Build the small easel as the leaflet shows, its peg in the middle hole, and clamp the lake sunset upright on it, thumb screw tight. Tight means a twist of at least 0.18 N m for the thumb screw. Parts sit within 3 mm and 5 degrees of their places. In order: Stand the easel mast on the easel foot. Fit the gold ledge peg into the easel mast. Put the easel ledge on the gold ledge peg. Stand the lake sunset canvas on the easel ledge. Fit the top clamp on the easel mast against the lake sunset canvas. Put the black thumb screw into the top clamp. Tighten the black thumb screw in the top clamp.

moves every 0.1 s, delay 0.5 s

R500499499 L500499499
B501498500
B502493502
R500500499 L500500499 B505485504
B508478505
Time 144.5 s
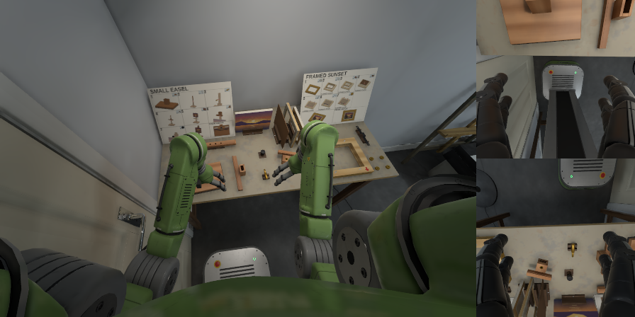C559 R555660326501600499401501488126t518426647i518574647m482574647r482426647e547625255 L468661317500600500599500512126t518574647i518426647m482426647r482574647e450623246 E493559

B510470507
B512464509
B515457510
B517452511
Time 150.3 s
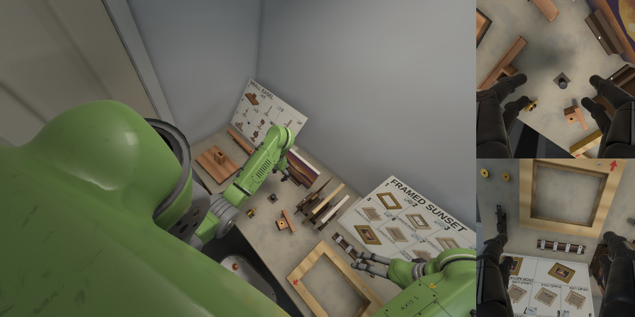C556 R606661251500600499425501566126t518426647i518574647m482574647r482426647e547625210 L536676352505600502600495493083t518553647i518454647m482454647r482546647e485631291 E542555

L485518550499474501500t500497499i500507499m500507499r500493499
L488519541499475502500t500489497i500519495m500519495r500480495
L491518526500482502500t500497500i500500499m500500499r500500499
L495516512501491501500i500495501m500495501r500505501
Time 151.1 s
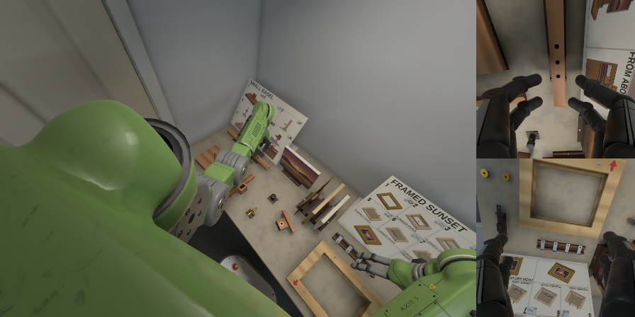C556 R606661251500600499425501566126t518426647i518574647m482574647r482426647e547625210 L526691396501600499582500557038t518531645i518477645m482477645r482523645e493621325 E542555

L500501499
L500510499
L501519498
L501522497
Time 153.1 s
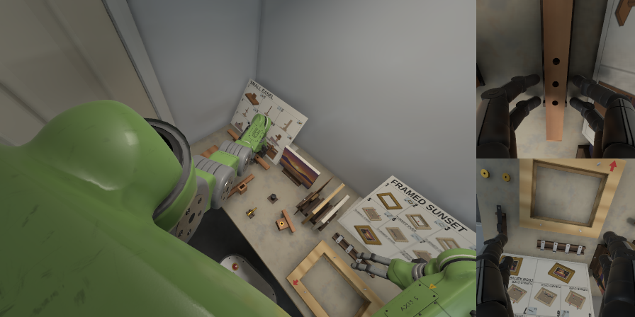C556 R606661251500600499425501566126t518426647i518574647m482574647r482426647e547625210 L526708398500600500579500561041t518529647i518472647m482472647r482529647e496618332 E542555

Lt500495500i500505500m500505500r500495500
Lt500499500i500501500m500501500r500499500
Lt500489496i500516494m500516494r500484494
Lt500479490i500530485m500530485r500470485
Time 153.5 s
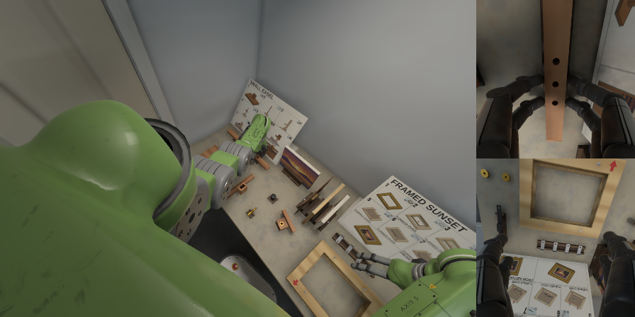C556 R606661251500600499425501566126t518426647i518574647m482574647r482426647e547625210 L526708398500600500579500561029t518523647i518477647m482477647r482523647e496618332 E542555

L500498499t500472485i500539478m500539478r500461478
L500494499r500463479
L500489499
L500485498t500474487r500464480
L500483498
L500483499
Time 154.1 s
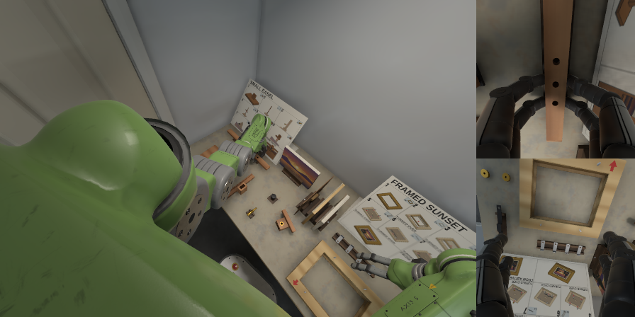C556 R606661251500600499425501566126t518426647i518574647m482574647r482426647e547625210 L526709398500600500579500561022t518519646i518481646m482481646r482519646e496618332 E542555

L499485500
L499490499
hold
L500499499
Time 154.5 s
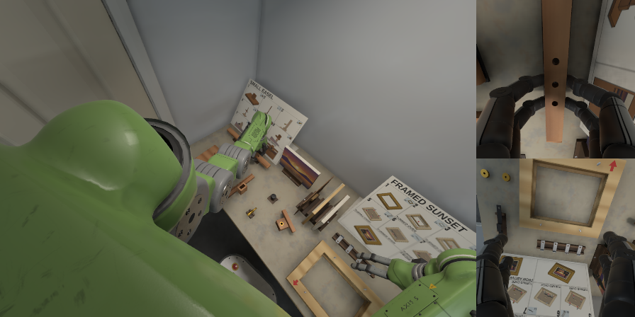C556 R606661251500600499425501566126t518426647i518574647m482574647r482426647e547625210 L526704398501600500579500561021t518518646i518481646m482481646r482518645e495619330 E542555

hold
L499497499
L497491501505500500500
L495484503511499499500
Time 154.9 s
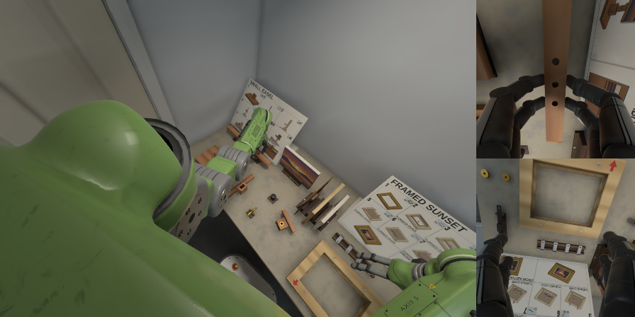C556 R606661251500600499425501566126t518426647i518574647m482574647r482426647e547625210 L526700398501600500579500561021t518518646i518481646m482481646r482518646e495620329 E542555

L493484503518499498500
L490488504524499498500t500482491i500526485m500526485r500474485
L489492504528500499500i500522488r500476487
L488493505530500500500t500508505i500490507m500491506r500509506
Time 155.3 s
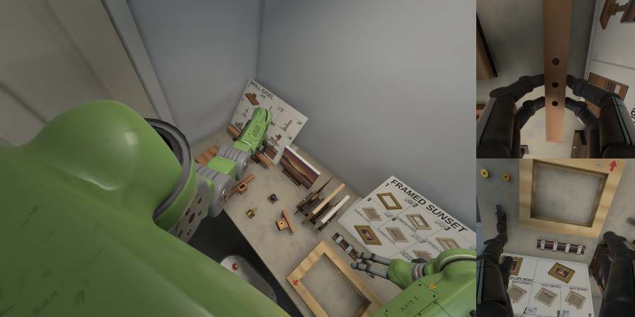C556 R606661251500600499425501566126t518426647i518574647m482574647r482426647e547625210 L526699398501600501579499561021t518518646i518481646m482481646r482518645e494620328 E542555

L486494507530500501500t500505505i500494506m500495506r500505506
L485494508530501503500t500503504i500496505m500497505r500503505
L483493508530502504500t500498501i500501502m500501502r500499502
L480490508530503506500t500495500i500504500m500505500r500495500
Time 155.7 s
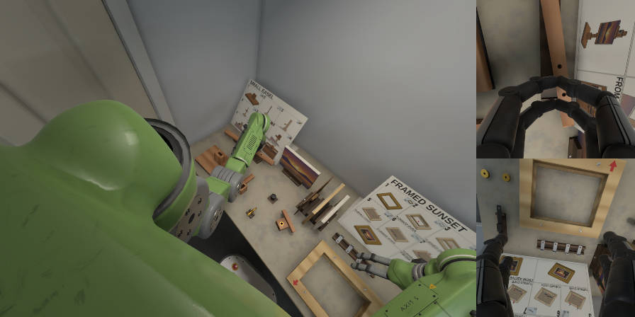C556 R606661251500600499425501566126t518426647i518574647m482574647r482426647e547625210 L522693401503596529578480559000t518506642i518496640m482495641r482505641e489630315 E542555

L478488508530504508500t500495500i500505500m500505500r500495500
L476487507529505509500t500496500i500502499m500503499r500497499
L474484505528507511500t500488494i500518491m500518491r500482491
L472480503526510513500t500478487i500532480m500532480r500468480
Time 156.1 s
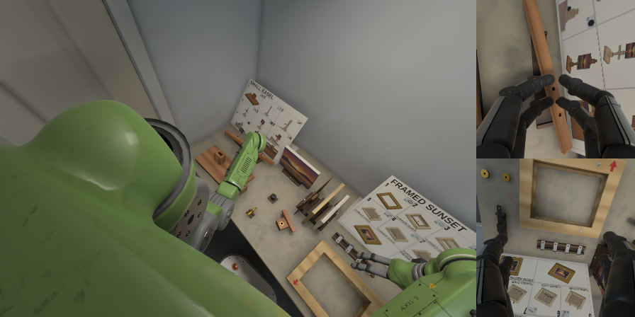C556 R606661251500600499425501566126t518426647i518574647m482574647r482426647e547625210 L517690406501576565580460545004t518511647i518491647m482490647r482510647e482639298 E542555

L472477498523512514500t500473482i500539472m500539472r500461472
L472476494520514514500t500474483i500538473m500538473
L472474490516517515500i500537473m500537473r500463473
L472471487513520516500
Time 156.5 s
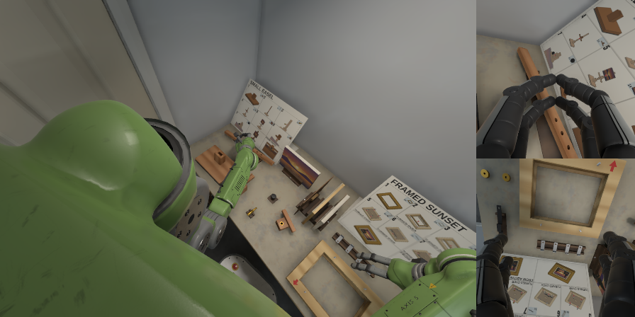C556 R606661251500600499425501566126t518426647i518574647m482574647r482426647e547625210 L507683411499543590587455522000t518507647i518493647m482493647r482507647e476644286 E542555

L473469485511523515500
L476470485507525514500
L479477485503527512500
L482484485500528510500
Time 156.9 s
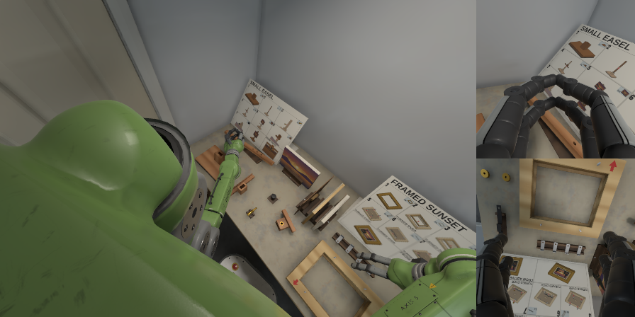C556 R606661251500600499425501566126t518426647i518574647m482574647r482426647e547625210 L496673410511514598595471493000t518505646i518495646m482495646r482505646e471646277 E542555

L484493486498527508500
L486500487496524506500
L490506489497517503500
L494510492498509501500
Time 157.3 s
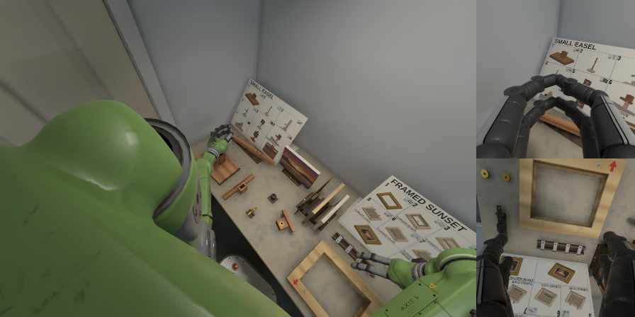C556 R606661252500600499425501566126t518426647i518574647m482574647r482426647e547625211 L487661404542507591591494459000t518505646i518495646m482495646r482505646e471646271 E542555

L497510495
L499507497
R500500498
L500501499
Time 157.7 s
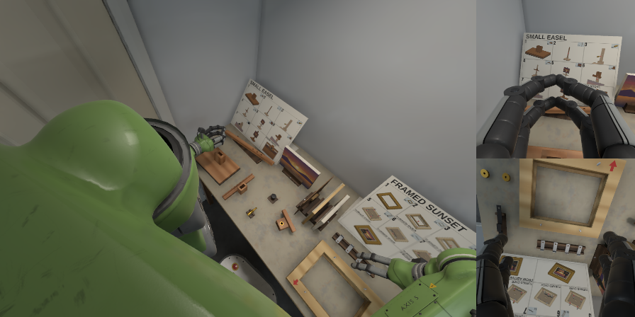C556 R606661251500600499425501566126t518426647i518574647m482574647r482426647e547625210 L481659398569516570571501430000t518505646i518495646m482495646r482505646e468645281 E542555

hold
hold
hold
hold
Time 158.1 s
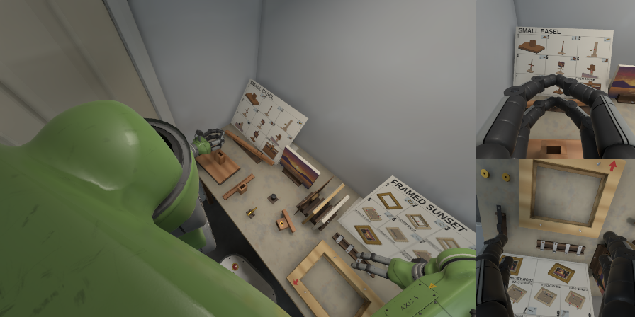C556 R606661252500600499425501566126t518426647i518574647m482574647r482426647e547625210 L480663396573517567568500426000t518505646i518495646m482495646r482505646e466645284 E542555

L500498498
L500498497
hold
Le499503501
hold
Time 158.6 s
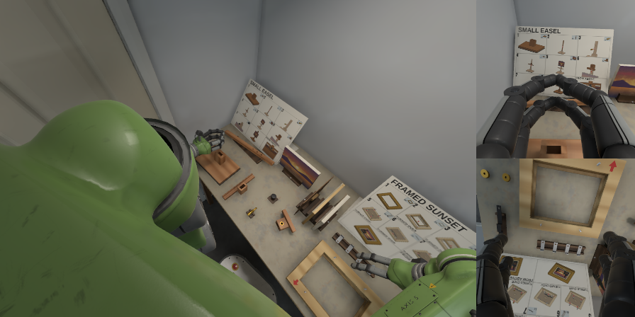C556 R606661251500600499425501566126t518426647i518574647m482574647r482426647e547625210 L480663396573517567568500426000t518505646i518495646m482495646r482505646e466645284 E542555

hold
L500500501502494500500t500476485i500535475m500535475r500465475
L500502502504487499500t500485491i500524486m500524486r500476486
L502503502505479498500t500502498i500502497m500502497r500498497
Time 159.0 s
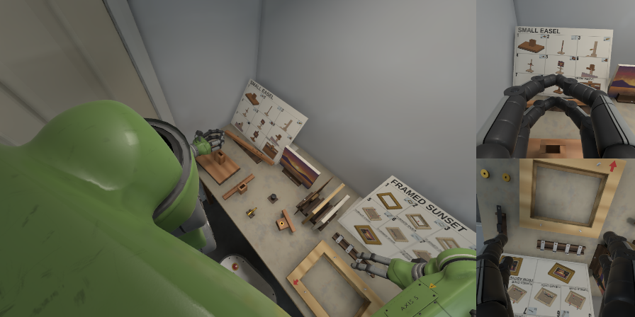C556 R606661251500600499425501566126t518426647i518574647m482574647r482426647e547625210 L480663396573517567568500426000t518505646i518495646m482495646r482505646e466645284 E542555

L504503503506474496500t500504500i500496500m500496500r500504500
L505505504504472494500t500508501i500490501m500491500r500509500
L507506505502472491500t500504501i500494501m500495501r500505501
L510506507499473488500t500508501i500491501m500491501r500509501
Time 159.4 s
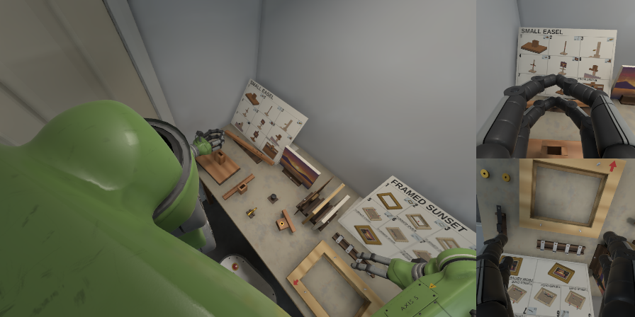C556 R606661251500600499425501566126t518426647i518574647m482574647r482426647e547625210 L480663397569516571572501430000t518505646i518495646m482495646r482505646e467645283 E542555

L511506508495474487500t500503500i500497500m500497500r500504500
L512504508493479488500t500507500i500492500m500492500r500508500
L513502506493485489500t500510500i500489500m500489500r500511500
L513501505492488489500t500512500i500487500m500487500r500512500
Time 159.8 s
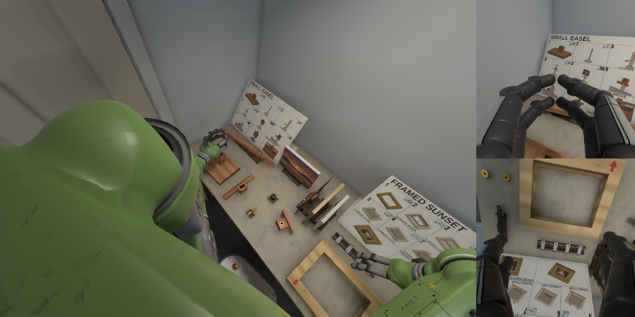C556 R606661252500600499425501566126t518426647i518574647m482574647r482426647e547625211 L481665400540507591592499460005t518511646i518490646m482490646r482510646e472646270 E542555

L516500506489487488500r500509500
L522499507485486486500
L526499507481487485500
L527499507478489484500
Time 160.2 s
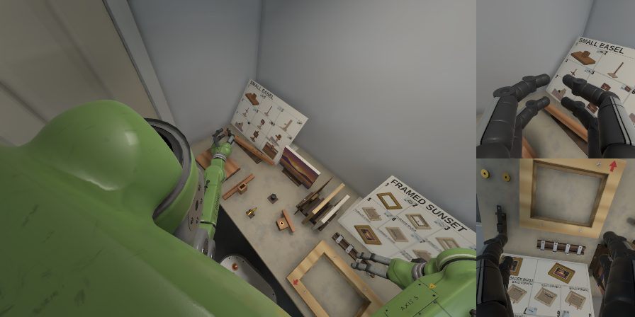C556 R606661251500600499425501566126t518426647i518574647m482574647r482426647e547625210 L485667404510509599598481492019t518518647i518483646m482483646r482518646e470645266 E542555

L527499506476491485500
L527499504474492487500
L526499503473494489500
L523499504472494490500
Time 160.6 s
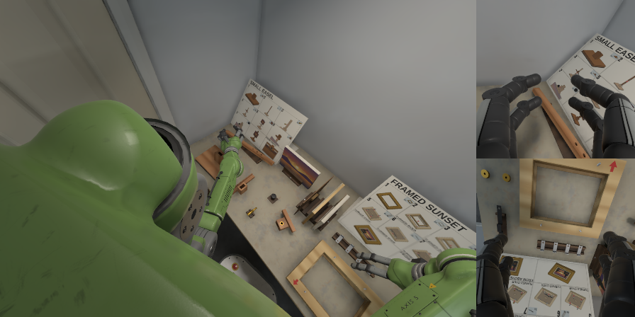C556 R606661252500600499425501566126t518426647i518574647m482574647r482426647e547625211 L493667407494527596592463516040t518528647i518472646m482472647r482528647e470641273 E542555

L521499504471495491500
L519499504471496492500
L517501503471496493500
L516501503471496495500
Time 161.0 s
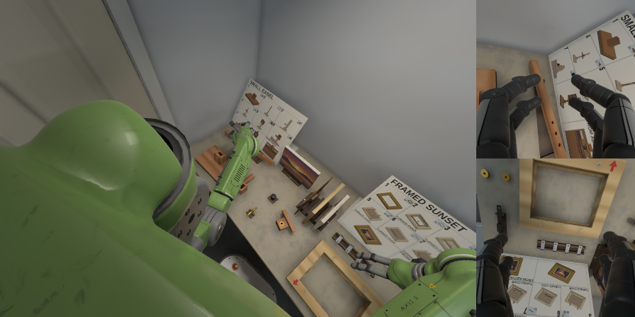C556 R606661251500600499425501566126t518426647i518574647m482574647r482426647e547625210 L504668409491559580580456541041t518528647i518471646m482471646r482528647e476636286 E542555

L515502502471497496500
L514504502473498497500
L511507501479499498500
L508509500486499499500
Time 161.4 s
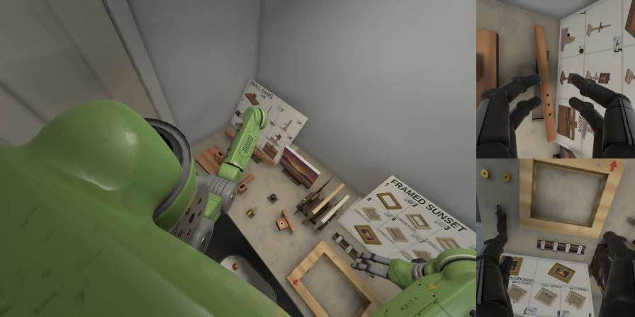C556 R606661251500600499425501566126t518426647i518574647m482574647r482426647e547625210 L513670410495587549572468562041t518528647i518471646m482471646r482528647e484626306 E542555

L504507499492500499500
hold
hold
hold
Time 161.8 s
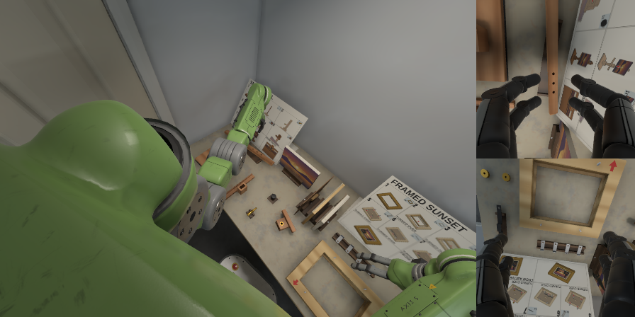C556 R606661251500600499425501566126t518426647i518574647m482574647r482426647e547625210 L520672410498599511568493573041t518528647i518471646m482471646r482528647e492610328 E542555

hold
L500500499
R500505499e501505501 L500505499e501506500
R500513499e501513501 L500512499e501514500
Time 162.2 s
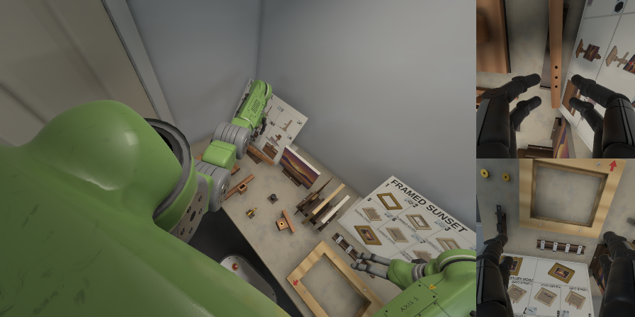C556 R606661251500600499425501566126t518426647i518574647m482574647r482426647e546625209 L522675409499600501568500573041t518528647i518471646m482471646r482528647e494603337 E542555

R500521499e501521501 L500520498e501520501
R500525499e501525501 L500525499e501523501
R500528499e501528500 L499528499e501524501
R500525499e501526501 L499525499e501523501
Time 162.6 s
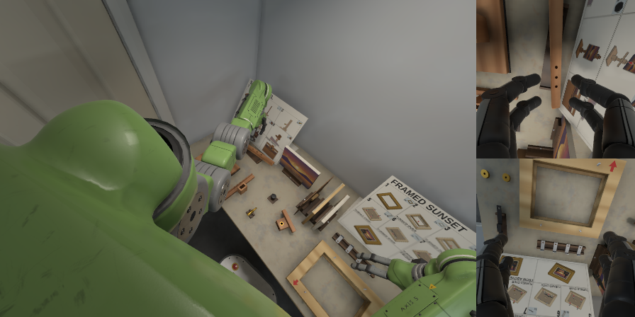C556 R606661251500600499425501566126t518426647i518574647m482574647r482426647e547625210 L522675410499600501568500573041t518528647i518471646m482471646r482528647e494603337 E542555

R499522499e501523501 L500521498e501522500
R499519499e501520501 L500518498e501521500
R500514498e501516501 L499512499e501519500
L499505499
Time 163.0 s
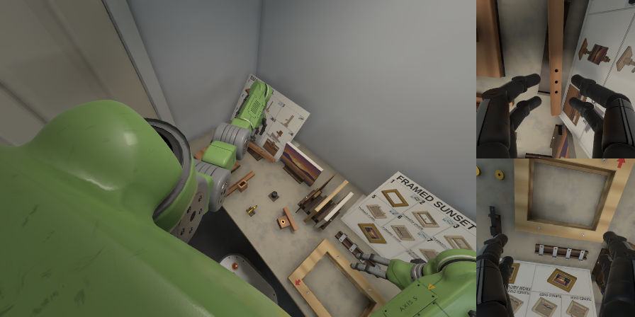C556 R606662251500600499425501566126t518426647i518574647m482574647r482426647e547624210 L522676410499600501568500573041t518528647i518471646m482471646r482528647e495602337 E542555

hold
hold
hold
hold
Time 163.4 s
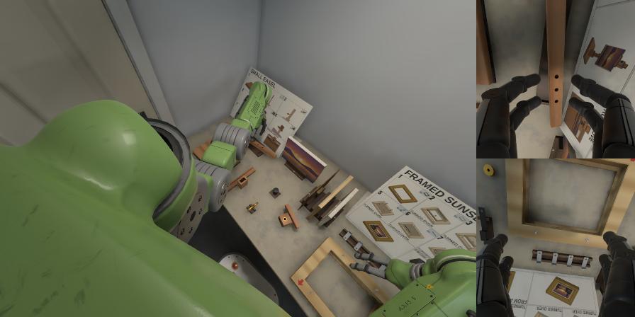C556 R606662251500600499425501566126t518426647i518574647m482574647r482426647e546625210 L522676409499600501568500573041t518528647i518471646m482471646r482528647e494603337 E542555

L500509499500499502500
L499519499499498503500
L499523499499498503500
L500521499
L500516498500499501500
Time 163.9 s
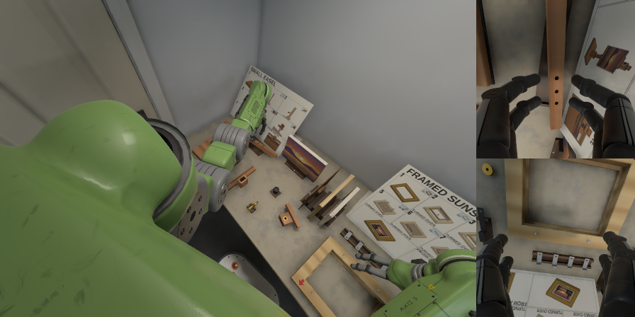C556 R606661251500600499425501566126t518426647i518574647m482574647r482426647e547626210 L522676410499600501568500573041t518528647i518471646m482471646r482528647e494604337 E542555

L500511498
L500508498
L500506498
hold
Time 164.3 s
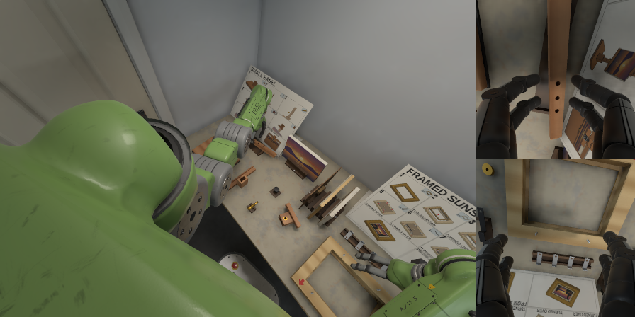C556 R606661251500600499425501566126t518426647i518574647m482574647r482426647e547626210 L521682410496600500566503575041t518528647i518471646m482471646r482528647e496603339 E542555

hold
Lt500497500i500502500m500503500r500498500
Lt500495500i500505500m500505500r500496500
Lr500496500
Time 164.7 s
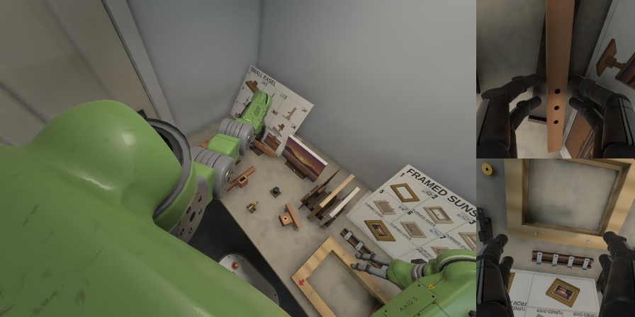C556 R606661251500600499425501566126t518426647i518574647m482574647r482426647e547626210 L522688409495600499566504575041t518528647i518471646m482471646r482528647e497603341 E542555

L499499499t500495500i500505500m500505500r500496500
Lt500495500i500505500m500505500r500496500
Lt500495500i500505500m500505500r500496500
Lt500495500i500505500m500505500r500496500
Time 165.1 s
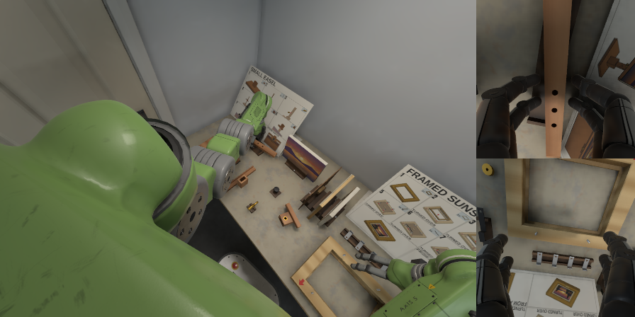C556 R606661251500600499425501566126t518426647i518574647m482574647r482426647e547626210 L522689410495600500566503575040t518528647i518472646m482472646r482527646e497603341 E542555

Lt500501500i500499500m500499500r500496500
Lt500494498i500509497m500509497r500492498
Lt500483493i500524490m500524490r500477491
Lt500474487i500537480m500537480r500465481
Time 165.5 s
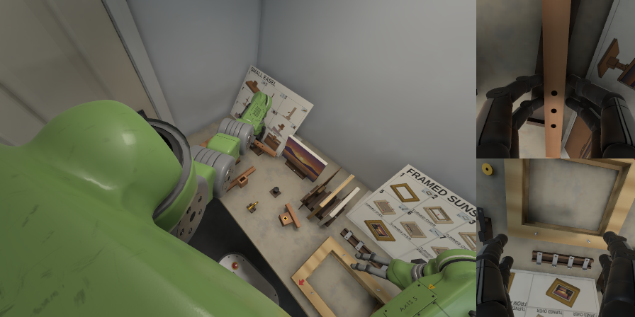C556 R606661251500600499425501566126t518426647i518574647m482574647r482426647e547626210 L522689410495600500566504575028t518521646i518477646m482478647r482522646e497603341 E542555

Lt500472486i500538479m500538479r500463479
L500498498r500463479
L500495498
L500491498
